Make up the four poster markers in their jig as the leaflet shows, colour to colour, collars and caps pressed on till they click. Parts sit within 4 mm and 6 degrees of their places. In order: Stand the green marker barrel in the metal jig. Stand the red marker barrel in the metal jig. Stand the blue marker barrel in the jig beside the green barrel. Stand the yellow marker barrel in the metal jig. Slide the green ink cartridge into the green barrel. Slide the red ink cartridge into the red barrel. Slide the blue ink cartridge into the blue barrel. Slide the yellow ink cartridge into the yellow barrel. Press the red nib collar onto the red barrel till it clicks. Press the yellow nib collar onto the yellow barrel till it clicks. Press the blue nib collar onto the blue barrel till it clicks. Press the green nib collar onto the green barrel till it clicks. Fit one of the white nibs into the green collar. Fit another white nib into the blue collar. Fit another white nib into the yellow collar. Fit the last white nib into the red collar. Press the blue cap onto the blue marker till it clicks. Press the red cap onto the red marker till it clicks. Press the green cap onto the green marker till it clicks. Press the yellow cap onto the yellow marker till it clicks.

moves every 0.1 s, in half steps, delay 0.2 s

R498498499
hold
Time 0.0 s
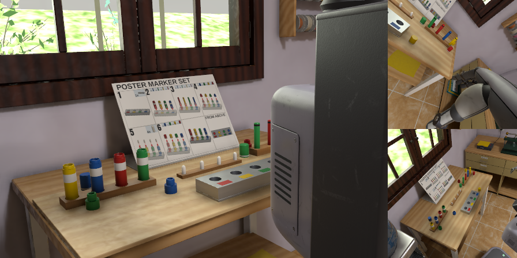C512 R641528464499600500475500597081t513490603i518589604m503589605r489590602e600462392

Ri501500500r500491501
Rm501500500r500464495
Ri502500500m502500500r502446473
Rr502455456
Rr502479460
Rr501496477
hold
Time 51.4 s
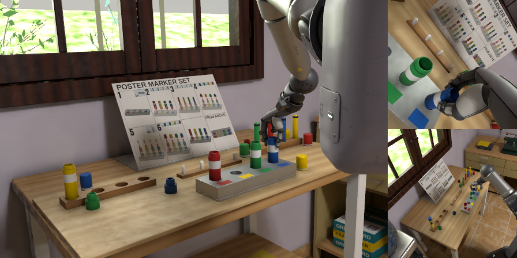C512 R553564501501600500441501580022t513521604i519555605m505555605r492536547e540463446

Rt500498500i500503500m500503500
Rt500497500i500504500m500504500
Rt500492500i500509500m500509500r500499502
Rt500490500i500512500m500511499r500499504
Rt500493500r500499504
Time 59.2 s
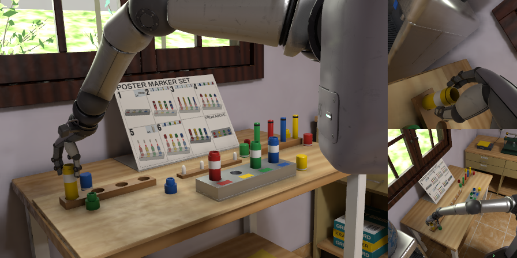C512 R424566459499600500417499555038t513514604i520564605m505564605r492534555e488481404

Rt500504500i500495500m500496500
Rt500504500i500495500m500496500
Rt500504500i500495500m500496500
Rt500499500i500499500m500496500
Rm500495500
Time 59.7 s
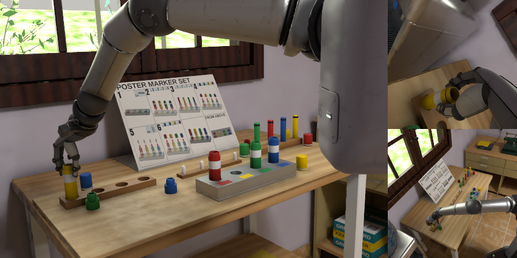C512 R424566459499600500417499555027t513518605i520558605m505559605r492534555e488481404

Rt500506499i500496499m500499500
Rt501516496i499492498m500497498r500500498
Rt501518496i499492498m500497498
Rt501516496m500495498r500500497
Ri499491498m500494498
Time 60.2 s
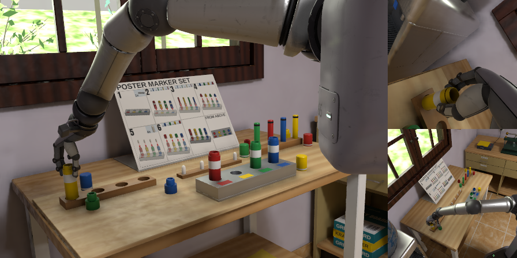C512 R424566459499600500417499555024t512519604i520556605m505556605r492534555e488481404

Rr500500498
R502496496r500500498
R501488498
R503476499t502514496r500500498
R503462499
R504448497t503514497r500500498
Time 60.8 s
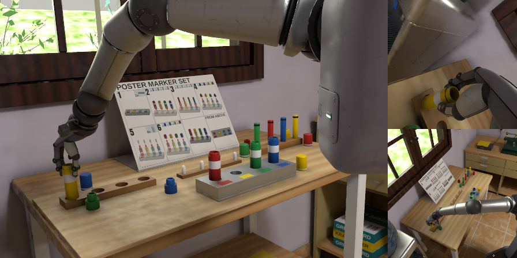C512 R424566459499600500417499555023t512520604i520556606m505556605r492534551e488480404

R502436496
R504424497e504464475
R512416499r500501499
R526412502500502500500
R545414505500504500500
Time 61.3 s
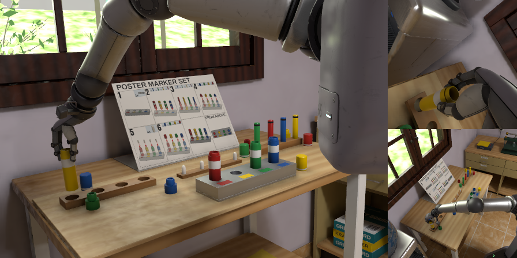C512 R424555459499600500417499555023t513520604i520556606m505556605r492534549e488474401

R563422508500508500500
R580440510500510500500r500501499
R592460514500510500500t501515496i498490497e537432499
R600478516499510497500t501517495m500494497e542438511
R603488518499510497500t501515496m500495498r500501500e548440521
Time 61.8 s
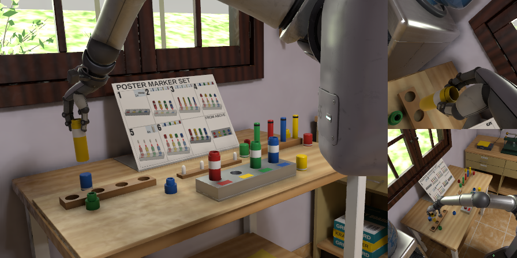C512 R434538461499600500419499558023t513520604i520556606m505556605r492535548e494459397

R607492520501510498500i499491497e557442530
R609492521500510500500e563446535
R607492520500510500500
R603494518500510500500
R602496517500510500500e571462537
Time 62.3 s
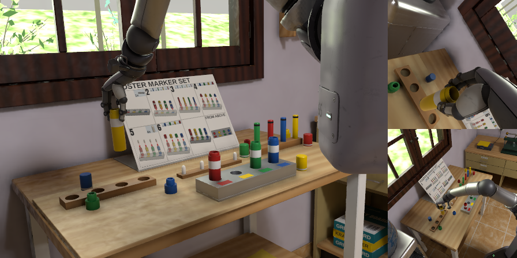C512 R456535466499600501424499565023t513520604i520556606m505556604r492536547e505446402

R604498514498510499500e554470522
R602496513499510497500e534478504
R600496512501510498500e528482499
R601494514501510498500e529484501
R603494515500510500500e529486504
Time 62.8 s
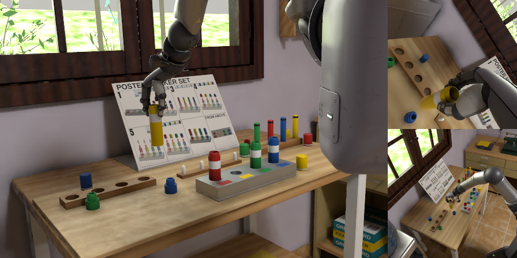C512 R478534471499600500429499570023t513520604i520556605m505556605r492536547e519437409

R604496516500510500500e513494500
R604498516500512500500e502500501
R602496517500512500500e488506501
R599496518500510500500e493506510
R602496517501510498500
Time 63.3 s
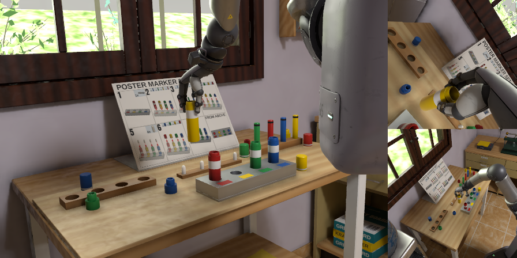C512 R500533475499600500434499575023t513520604i520556605m505556605r492536547e523435409

R600502516501510498500t502516496i498490497
R582522511t502518495i498489497m500494498
R557546507500504500500t501514497i499491498m500495499
R530564507t501516496i499490497
R511572506t501514496
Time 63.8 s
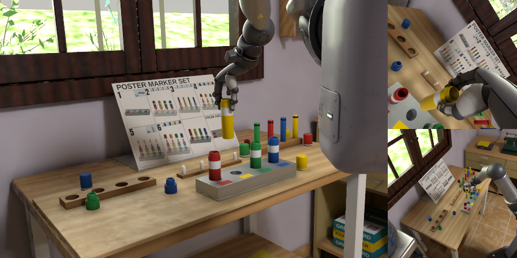C512 R521534479499600501440499580022t513521604i520556605m505556604r492536547e525436413

R501568503
R498558499i498491497
R498548499
R500540500
R501530498
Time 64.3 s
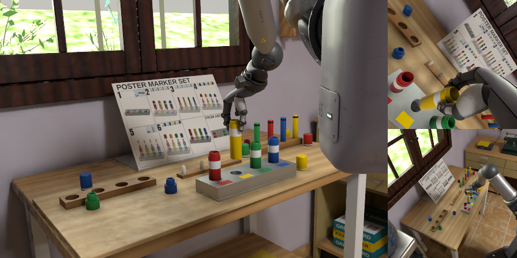C512 R525547480499600500441499580023t513520604i520555605m506556605r492536547e524444424

R500520496
R500510496
hold
hold
hold
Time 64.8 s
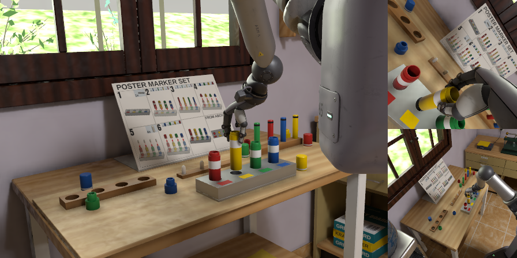C512 R525555480499600501441499580023t513520604i520556605m506556605r492536547e522449428

hold
hold
R499500497
hold
hold
R498498499
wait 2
R499498497
hold
R500502496
R503506495502500501500
R503510495
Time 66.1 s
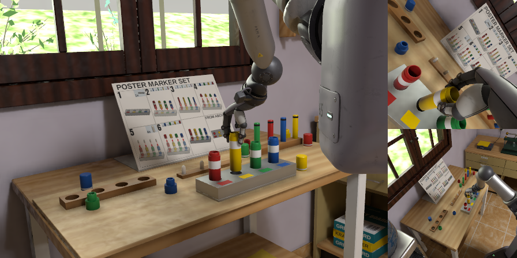C512 R525555480499600501441499580023t513520604i520556605m506556605r492536547e522449428

R501510494
R499512497
R498512499
R498512499t503514497i499491498m499495498
R499512497
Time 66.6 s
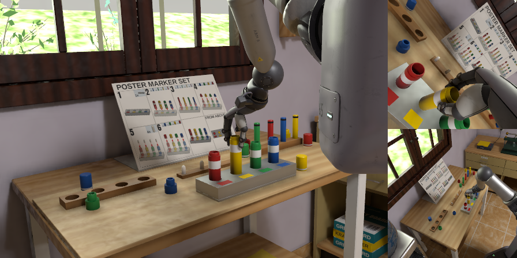C512 R525558480499600501441498580023t513520604i520556605m506556605r492536547e521451430

R499512497
R499512497
R501512498
R501512498
R501510498t500514496
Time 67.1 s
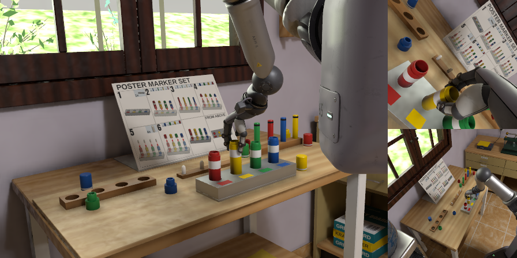C512 R525561480499600501441498580022t514520604i520556606m505555605r492536547e520453431

R498510499
R499512497
R499512497
R501512498e504510509
R501510498e506508510
